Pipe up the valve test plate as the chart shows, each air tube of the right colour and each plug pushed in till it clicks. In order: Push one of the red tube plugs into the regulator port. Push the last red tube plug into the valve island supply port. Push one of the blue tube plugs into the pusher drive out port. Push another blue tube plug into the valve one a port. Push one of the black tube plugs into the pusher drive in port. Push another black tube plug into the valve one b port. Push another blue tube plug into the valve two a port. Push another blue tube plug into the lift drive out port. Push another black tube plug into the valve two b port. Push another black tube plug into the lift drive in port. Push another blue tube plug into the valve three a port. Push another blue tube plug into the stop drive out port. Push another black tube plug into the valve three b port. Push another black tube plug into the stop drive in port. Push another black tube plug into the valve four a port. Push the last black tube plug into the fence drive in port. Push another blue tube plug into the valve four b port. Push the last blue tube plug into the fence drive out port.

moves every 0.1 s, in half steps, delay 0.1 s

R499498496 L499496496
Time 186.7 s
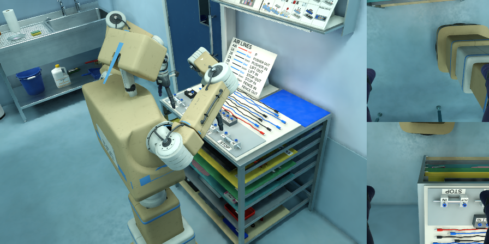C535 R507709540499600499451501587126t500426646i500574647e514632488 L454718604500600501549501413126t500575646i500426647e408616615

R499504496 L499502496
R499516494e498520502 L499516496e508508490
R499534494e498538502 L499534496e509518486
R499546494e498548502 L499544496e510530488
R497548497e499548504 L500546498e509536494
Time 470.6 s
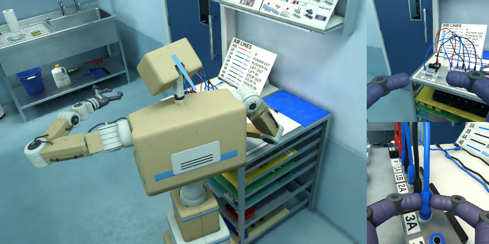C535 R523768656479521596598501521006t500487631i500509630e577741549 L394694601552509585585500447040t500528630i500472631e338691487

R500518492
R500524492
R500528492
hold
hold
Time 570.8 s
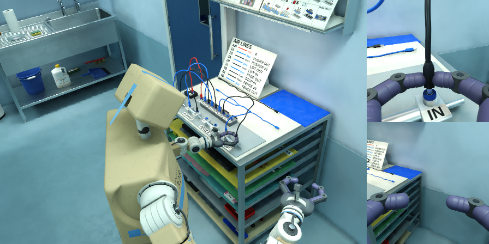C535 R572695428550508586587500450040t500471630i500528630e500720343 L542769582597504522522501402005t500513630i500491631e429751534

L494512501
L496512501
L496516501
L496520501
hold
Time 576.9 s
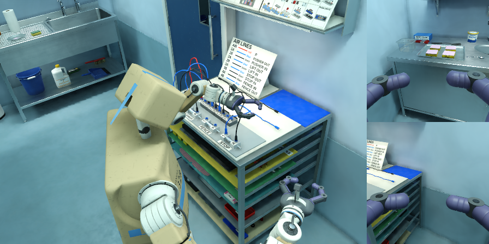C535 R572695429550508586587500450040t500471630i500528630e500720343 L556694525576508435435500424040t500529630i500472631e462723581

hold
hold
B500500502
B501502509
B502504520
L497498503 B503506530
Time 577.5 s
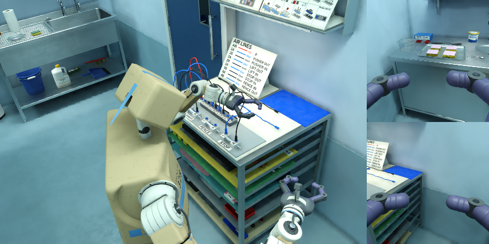C535 R572695430549508587587501451040t500471630i500528630e501720344 L555694526576508436436500423040t500529630i500472631e461723581

B504507540
B505509550
B506511557
B507513564
B507514570
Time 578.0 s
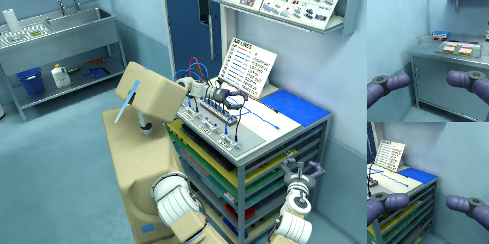C535 R576695452536508593593501463040t500471630i500528630e520720359 L546694545585508447447500415040t500529630i500472631e442723587

B507515574
B507515578
B508516581
B508516581
B508515579
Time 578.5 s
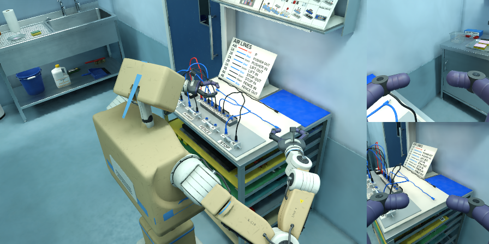C535 R574695502507508599600500493040t500471630i500528630e547720393 L516694581597508475475500403040t500529630i500472631e408723590

B507515577
B507515573
B507513567
B506512561
B505510553
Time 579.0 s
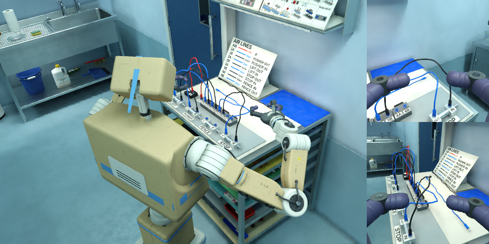C535 R558695544479508597598500521040t500471630i500528630e562720432 L482694604600508503503500400040t500529630i500472631e375723583

B504508544
B503507534
B503505524
B502502513
B501500506
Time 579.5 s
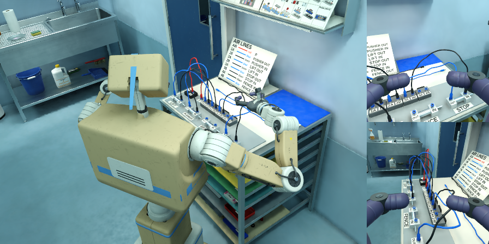C535 R545695565465508593593500536040t500471630i500528630e566720455 L460694613598508518518500402040t500529630i500472631e358723575

B503499508
B507498518
B510497529
B513496539
B518494550
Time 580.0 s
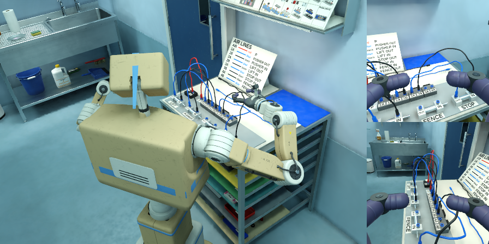C535 R542695573459508591591500541040t500471630i500528630e570720465 L455694616597508524524500403040t500529630i500472631e354723572

B521494557
B523494564
B525493571
B527492576
B527492578
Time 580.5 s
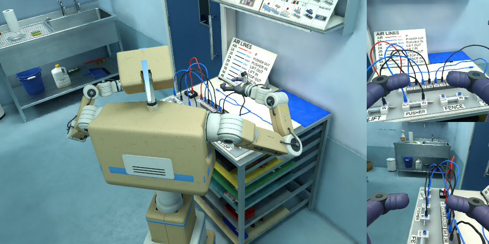C535 R530695598442508581581501558040t500471630i500528630e579720502 L436694623590508542542500409040t500529630i500472631e345723559

B528492581
B529493580
B528493579
B526493575
B525493571
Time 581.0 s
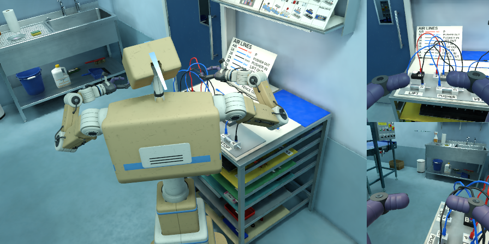C535 R500695634419508558559501581040t500471630i500528630e578720553 L403694627572508569569500428040t500529630i500472631e337723539

B523493565
B521494560
B518495549
B515495541
B511496531
